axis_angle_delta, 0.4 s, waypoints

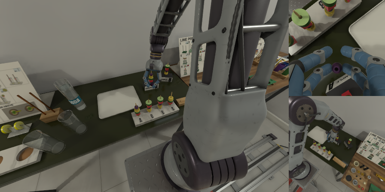R 703 -39 127, -27 21 -94, 59 81 1, 14, tips 18 -15 146, 18 15 146, -18 16 147, -18 -16 147. Base. Head -21 48. Camera 305 162 519, 62 -24 -75, -36 -93 0

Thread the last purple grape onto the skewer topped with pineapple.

position: -8.0 -5.4 3.0; rotation: -0.04 0.04 1.00 11.5; gripper: 1.4; thumb: 0.0 0.0 0.0; index: 0.0 0.0 0.0; middle: 0.0 -0.6 -0.2; ring: 0.0 0.6 -0.3
